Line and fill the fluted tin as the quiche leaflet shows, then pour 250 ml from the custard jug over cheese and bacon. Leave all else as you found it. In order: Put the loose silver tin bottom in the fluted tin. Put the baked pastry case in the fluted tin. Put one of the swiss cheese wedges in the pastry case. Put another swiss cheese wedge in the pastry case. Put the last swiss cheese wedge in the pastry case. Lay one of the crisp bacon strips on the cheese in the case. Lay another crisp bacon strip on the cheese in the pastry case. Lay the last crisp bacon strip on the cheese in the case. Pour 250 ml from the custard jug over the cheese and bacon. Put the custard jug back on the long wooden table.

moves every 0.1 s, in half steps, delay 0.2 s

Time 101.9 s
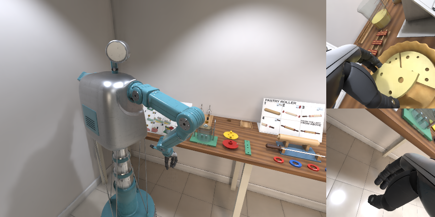C522 R510680448488598487567518572024t515527625i521567626m504567625e529574399 L416657596500600500418500443070t516496624i521411625m504410625e335568586

L502554502
L500546500
L500532500
L500516500
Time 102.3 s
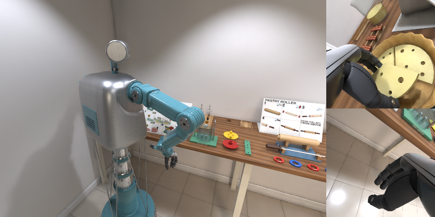C522 R510680448488598487567518572024t515527625i521567626m504567625e529574399 L416666596500600500417500444070t516496624i521411625m504410625e337576587

L500506500
hold
hold
Lt500492501i499506501
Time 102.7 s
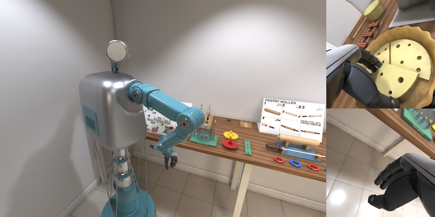C522 R510680448488598487567518572024t515527625i521567626m504567625e529574399 L416672597500600500417500444070t516496624i521411625m504410625e338579586

Lt500497500i500502500m500501500
Lt500501500i500499500m500499500
Lt500501500m500498500
Lt500501500i500498500m500498500
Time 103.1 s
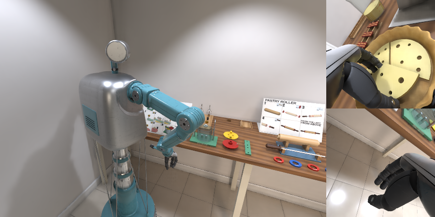C522 R510680448488598487567518572024t515527625i521567626m504567625e529574399 L416672597500600500417500444071t516497624i521410625m504410625e338579586

Lt500502500i500497500m500497500
Lt500502500m500498500
hold
L500500500498500502500
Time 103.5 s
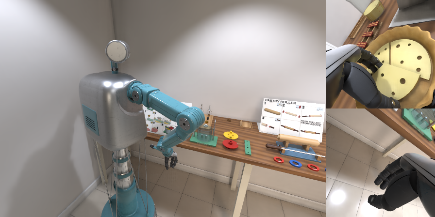C522 R510680448488598487567518572024t515527625i521567626m504567625e529574399 L416672597500600500417500444076t515499624i521407625m504407625e338579586

L500496502495500509500
L500492502489500519500
L502488500484500524500
L502486500480500527500
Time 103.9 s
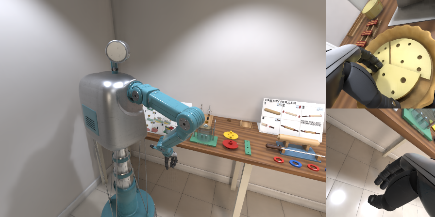C522 R510680448488598487567517572024t515527625i521567626m504567625e529574399 L416671597496600498418495444078t515500624i521406625m504407625e339579587

L502488500479500529500
L500488498479500529500
L497490495482500524500
L491492495487500516500
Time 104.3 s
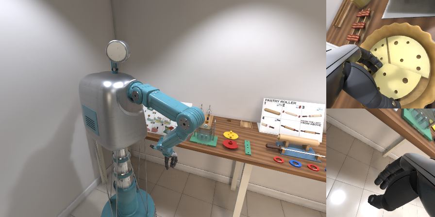C522 R510680448488598487567518572024t515527625i521567626m504567625e529574399 L415669596476596484421471446078t515500624i521406625m504407625e343580590

L486496502495500509500
L484498512497500504500
L485500516500500502500
L487500516
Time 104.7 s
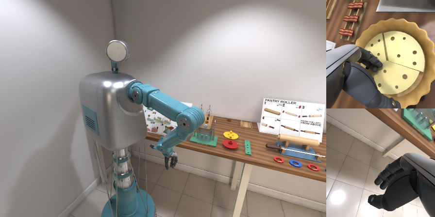C522 R510680448488598487567518572024t515527625i521567626m504567625e529574399 L413667596466591477425459449078t515500624i521406625m504407625e345581591

L493500509
L495498503
L500486500
L502470500
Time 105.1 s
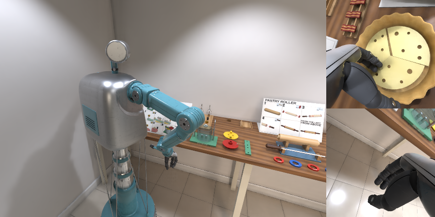C522 R510680448488598487567518572024t515527625i521567626m504567625e529574399 L410667598465591477425458449078t515500624i521406625m504407625e344580591

L504452503
L504442503
L502450502
L502468500
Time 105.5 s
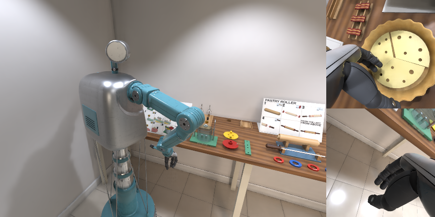C522 R510680448488598487567518572024t515527625i521567626m504567625e529574399 L411659599465591477425458449078t515500624i521406625m504407625e343577591

L502484500
hold
L500500500
hold
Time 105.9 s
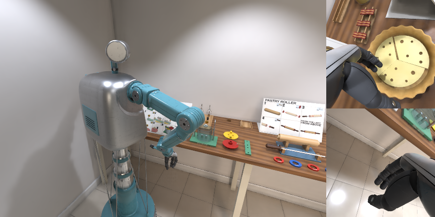C522 R510680448488598487567518572024t515527625i521567626m504567625e529574399 L411653599465591477425458449078t515500624i521406625m504407625e342573591

L502502502500502500500t500497500i500504500m500503500
L517502511503512496500t500491500i500510500m500509500
L535504523505524491500t500488500i500513500m500512500
L557506539506536485500t500488500i500513500m500512500
L572508549507548479500t500489500i500513500m500512500e538526518
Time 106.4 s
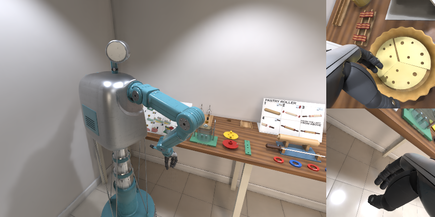C522 R510680448488598487567517572024t515527625i521567626m504567625e529574399 L413654601466592480421460453068t515495624i521413625m504412625e342574591

L579510554507554477500t500490500i500510500m500511500e545524521
L579510556508554475500t500491500i500505500m500505500e550532517
L579510556504554474500t500498500i500503500m500504500e556536516
L577512556502554476500t500497500
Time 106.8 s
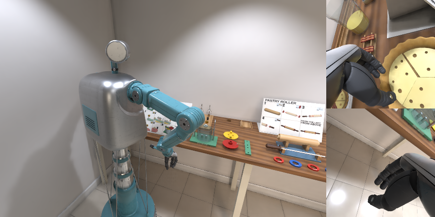C522 R510680448488598487567518572024t515527625i521567626m504567625e529574399 L429656612475597495405475483040t516482624i521427625m504426625e350580595

L576512558500554476500t500499500m500501500
L573512555497550477500t500493499i500504500m500503500
L556508543499538482500t500499500i499500500m500501500
L536506528500526488500t500494499i500504499m500503499
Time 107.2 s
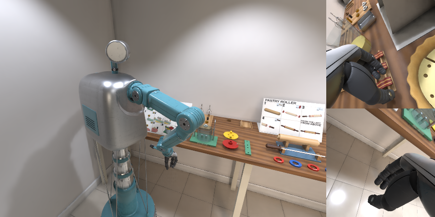C522 R510680448488598487567518572024t515527625i521567626m504567625e529574399 L446658624492600500403492521035t516479624i521429625m504428625e365588598

L516502515501514494500t500501500i500498500m500499500
Lm500499500
hold
hold
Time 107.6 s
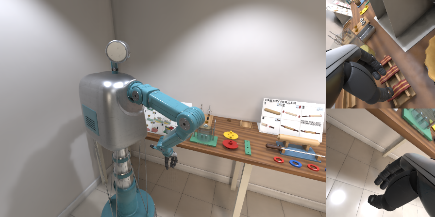C522 R510680448488598487567518572024t515527625i521567626m504567625e529574399 L453659629500600500407500537028t516475624i521432625m504430625e378593599

L500516500
L502534502
L502548502
L502550502
L500540500
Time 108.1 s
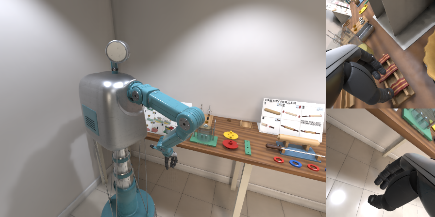C522 R510680448488598487567517572024t515527625i521567626m504567625e529574399 L453663629500600500407500537032t515476624i521429625m504429625e380594599

L500528500
L500514500
hold
hold
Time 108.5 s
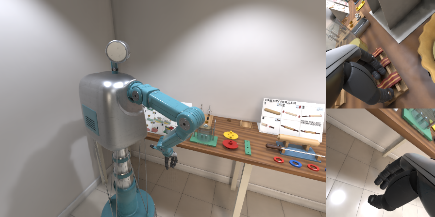C522 R510680448488598487567518572024t515527625i521567626m504567625e530574399 L453671630500600500407500537032t515477624i521429625m504429625e384598597

hold
Lt500496500i500505500m500505500
Li500510500m500510500
Li500504500m500505500
Lt500497500i500505500m500505500
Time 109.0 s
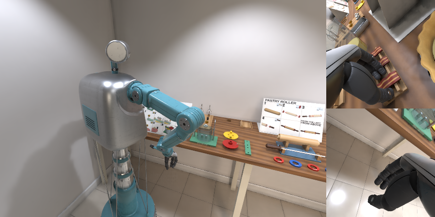C522 R510680448488598487567518572024t515527625i521567626m504567625e529574399 L453672630500600500407500537029t516475624i521431625m504431625e384599597

Lt499500500i500501500m501500500
Lt500496499i500504499m500502499
Lt500491498i500506498m500503499
Lt501489498i500507498
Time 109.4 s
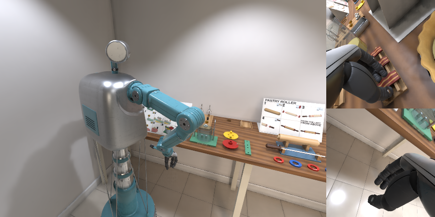C522 R510680448488598487567518572024t515527625i521567626m504567625e529574399 L453672630500600500407500537022t516473624i521436626m504436625e384599597

Lt501489497m500504499
Li499507498
Lt501489497m500505498
Li499508498
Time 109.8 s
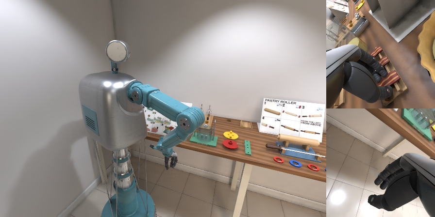C522 R510680448488598487567518572024t515527625i521567626m504567625e529574399 L453672630500600500407500537020t515472624i522437625m504437625e384599597

hold
hold
L500490500
L500468500
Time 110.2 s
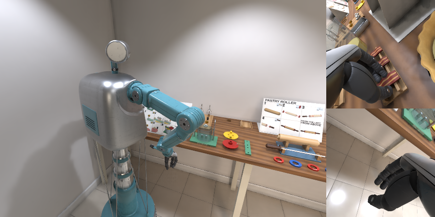C522 R510680448488598487567518572024t515527625i521567626m504567625e529574399 L453672630500600500407500537019t515472624i521437625m504437625e384599597

L500454500
L500454500
L500468500
L500484500
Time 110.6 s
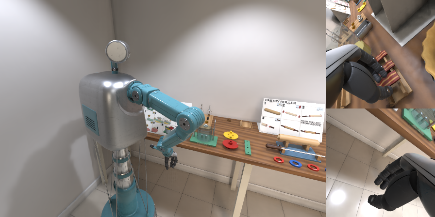C522 R510680448488598487567518572024t515527625i521567626m504567625e529574399 L453666630500600501407500537019t515472624i521437625m504437625e381596598

hold
hold
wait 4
Le502494502
hold
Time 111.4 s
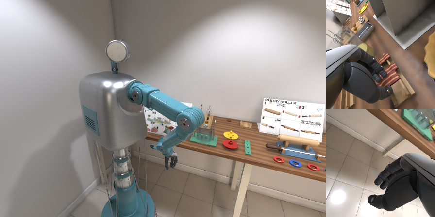C522 R510680448488598487567518572024t515527625i521567626m504567625e529574399 L453662630500600500407500537019t515472624i521437625m504437625e380595598

L500500500
hold
L498500498
L484492485500502500500
